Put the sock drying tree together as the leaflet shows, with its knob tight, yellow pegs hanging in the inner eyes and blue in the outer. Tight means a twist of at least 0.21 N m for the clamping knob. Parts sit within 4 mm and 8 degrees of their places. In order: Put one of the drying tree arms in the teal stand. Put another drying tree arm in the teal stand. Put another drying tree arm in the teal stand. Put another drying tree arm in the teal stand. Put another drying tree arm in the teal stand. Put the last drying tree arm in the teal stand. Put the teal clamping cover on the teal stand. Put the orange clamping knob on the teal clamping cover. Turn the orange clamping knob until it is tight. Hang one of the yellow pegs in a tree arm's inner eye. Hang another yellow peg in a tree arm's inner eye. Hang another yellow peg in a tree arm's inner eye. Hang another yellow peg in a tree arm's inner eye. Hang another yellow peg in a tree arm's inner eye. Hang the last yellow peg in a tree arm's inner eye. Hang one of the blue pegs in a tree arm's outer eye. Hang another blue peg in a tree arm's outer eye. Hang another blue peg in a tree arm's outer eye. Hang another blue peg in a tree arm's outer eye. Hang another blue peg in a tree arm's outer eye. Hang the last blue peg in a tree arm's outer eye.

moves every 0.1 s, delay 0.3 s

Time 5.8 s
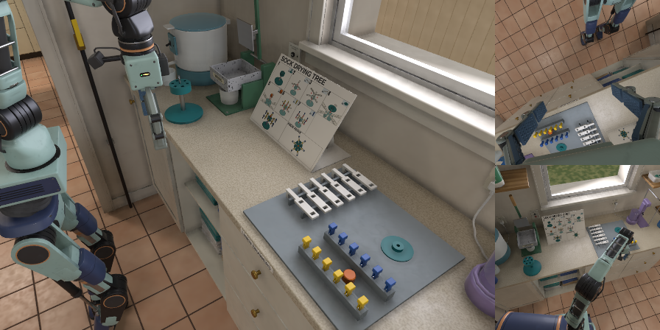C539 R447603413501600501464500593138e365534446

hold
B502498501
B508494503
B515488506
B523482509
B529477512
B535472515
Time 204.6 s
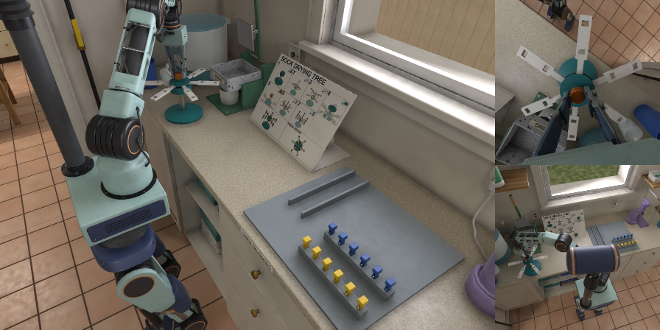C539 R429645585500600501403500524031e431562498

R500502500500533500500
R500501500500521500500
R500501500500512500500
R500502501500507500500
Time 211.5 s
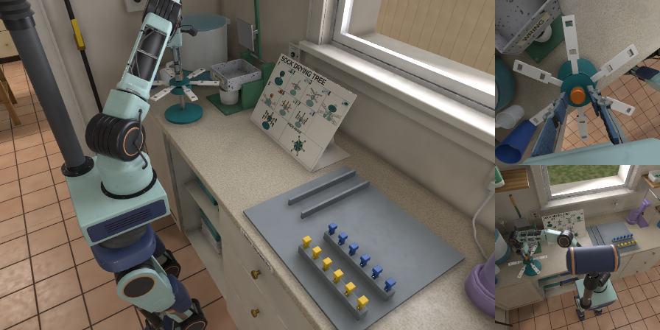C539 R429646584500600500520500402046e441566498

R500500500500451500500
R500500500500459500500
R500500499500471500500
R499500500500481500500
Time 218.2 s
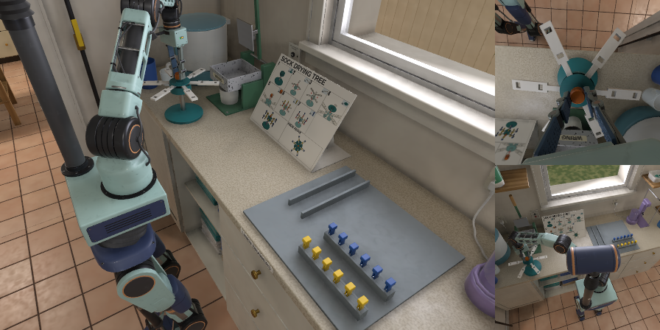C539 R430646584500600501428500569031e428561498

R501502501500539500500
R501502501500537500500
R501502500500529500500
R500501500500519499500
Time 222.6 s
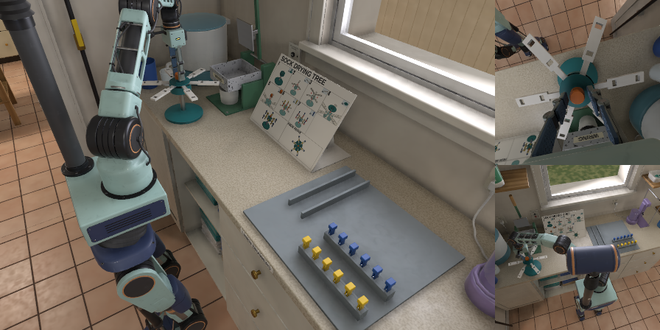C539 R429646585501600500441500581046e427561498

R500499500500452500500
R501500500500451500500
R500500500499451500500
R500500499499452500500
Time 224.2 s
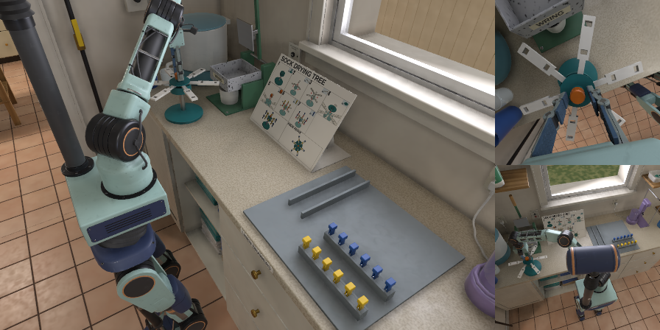C539 R429646584500600499546499411046e443567498

R500500500500469500500
R500500500500482500500
R500500500500490500500
R501500500500495500500
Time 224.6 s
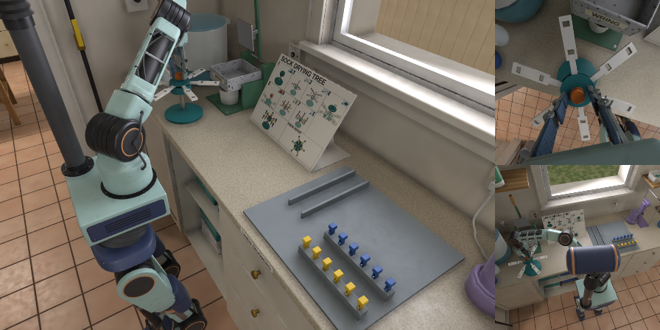C539 R429646584501600499593499463046e447569499

R500500500
hold
hold
hold
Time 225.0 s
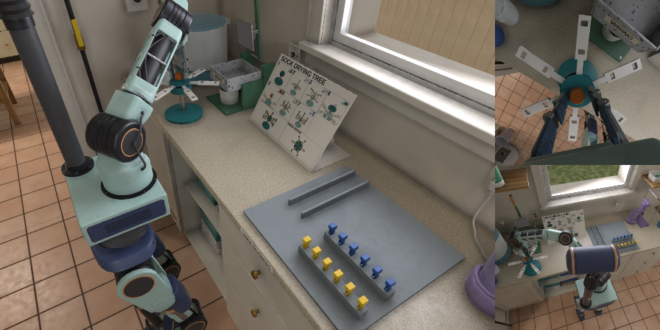C539 R429646584501600499598499482046e447570499

R500500500500500500482
hold
hold
hold
hold
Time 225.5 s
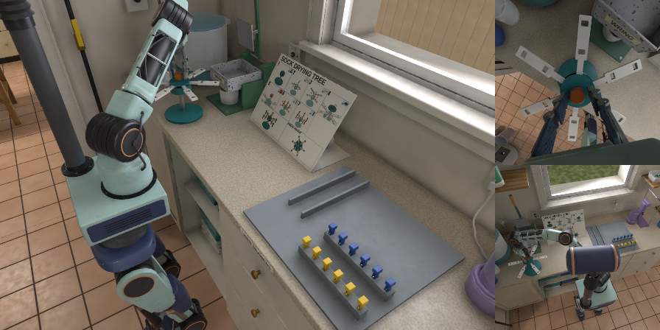C539 R429646584501600499598499482046e447570499

hold
R500500500500500500496
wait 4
R500500500500509500500
R500500500500520500500
R500500500500531500500
R500501500500540500500
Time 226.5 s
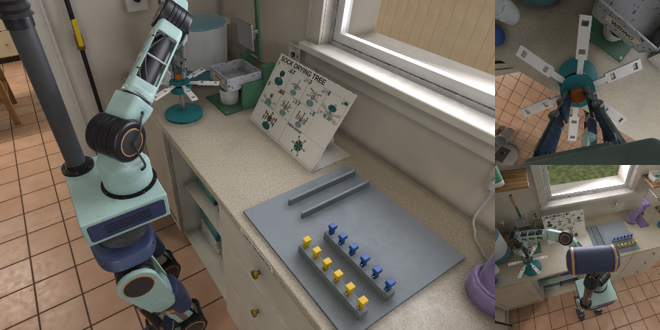C539 R429646584501600499598499482031e447570499

R500501500500543500500
R500501500500541500500
R500501500500532500500
R500501500500521500500
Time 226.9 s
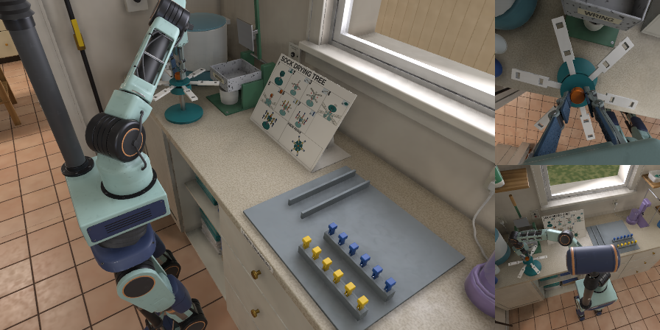C539 R429646584500600499581499441031e445568499

R500501500500513500500
R500501500500506500500
R500501500500502500500
hold
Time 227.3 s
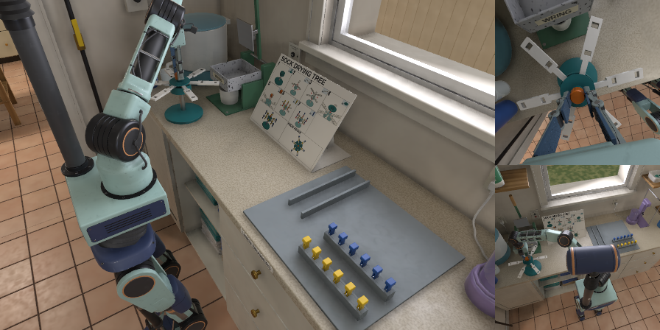C539 R429646584500600499543499410031e443567498

hold
R500501500500509500500
R500501500500520500500
R500501500500531500500
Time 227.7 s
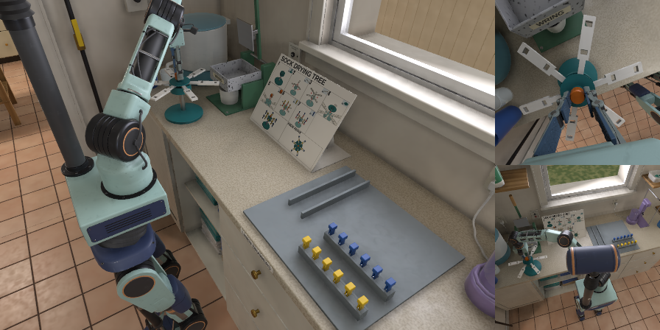C539 R429646584500600499538499407031e442567498

R500501500500539500500
R500501500500542500500
R500501500500541499500
R500501500500532499500
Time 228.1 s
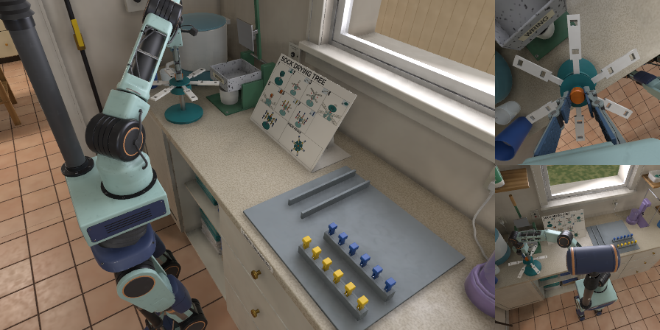C539 R429646584499600499511499401031e441566498

R500501500500521500500
R500501501500513500500
R500501501500507500500
hold
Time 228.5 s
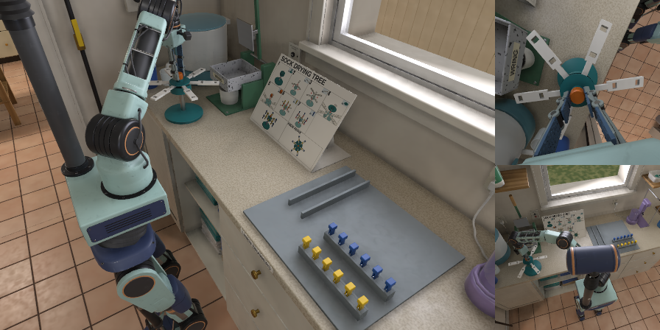C539 R429646584500600500454499411031e438564498

hold
R500501501500509500500
R500501500500520500500
R500501501500531500500
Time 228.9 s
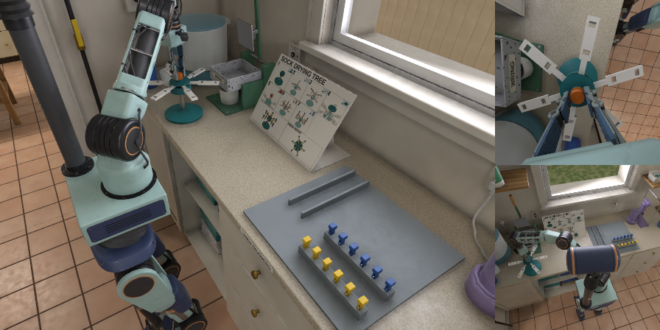C539 R429646585499600500443499418031e437564498

R500501501500539500500
R500501501500543500500
R500501501501542499500
R500501501500533499500
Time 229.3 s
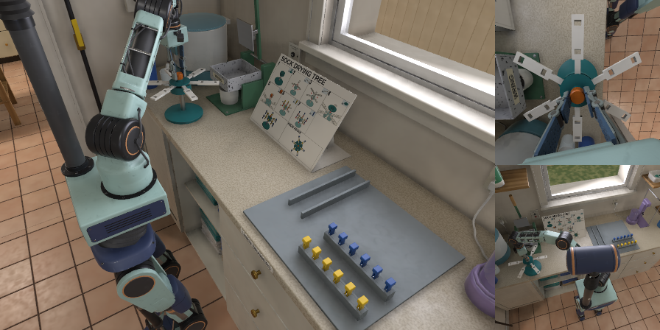C539 R429646585499600500423499437031e436563498

R500501500500522500500
R500501500500512500500
R500501500500506500500
R500501500500503500500
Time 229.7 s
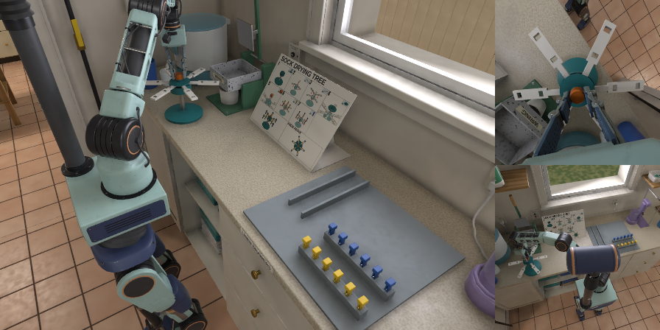C539 R429646585500600500400500490031e432562498

hold
hold
R500501500500506500500
R500501500500512500500
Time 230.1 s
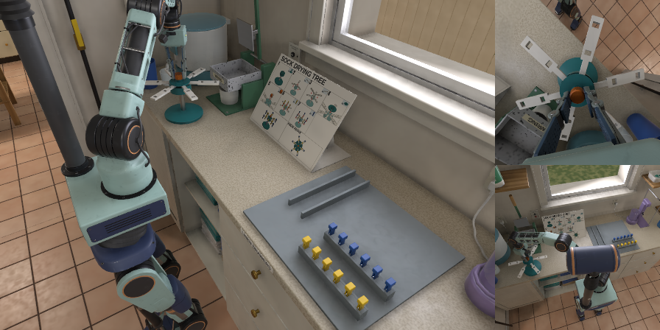C539 R429646585500600501400500503031e431562498

R500501500500519500500
R500501500500524500500
R500501500500521500500
R500501500500514500500
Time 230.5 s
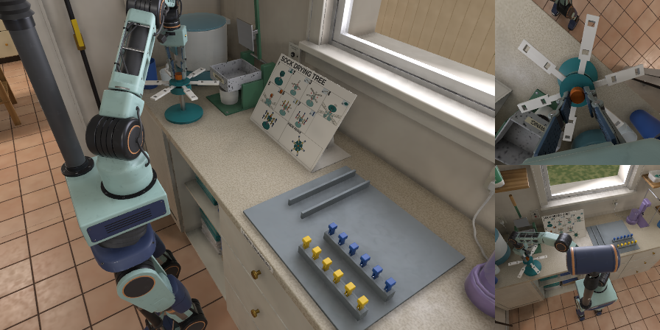C539 R429646585500600501401500512031e431562498

R500501500500508500500
R500501500500504500500
hold
hold
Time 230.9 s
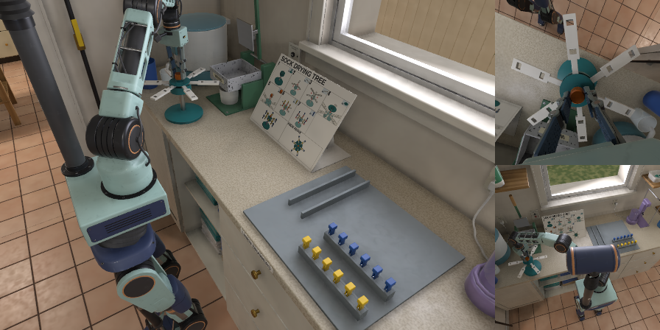C539 R429646585500600501408500540031e429561498

R500501500500506500500
R500501500500513500500
R500501500500519500500e500500500
R500501500500523500500
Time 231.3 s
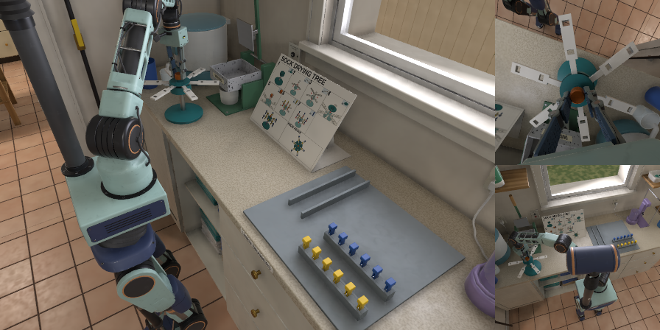C539 R429646585500600501410500543031e429561498

R500501500500520500500
R500501500500514500500
R500501500500508500500
R500501500500504500500
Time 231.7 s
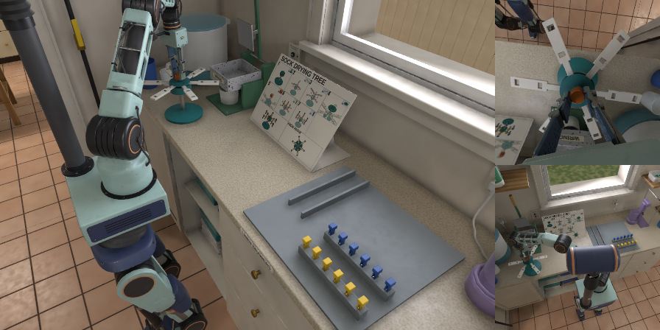C539 R430646584500600501424500566031e428561498

R500501500500502500500
hold
hold
R500501500500505500500
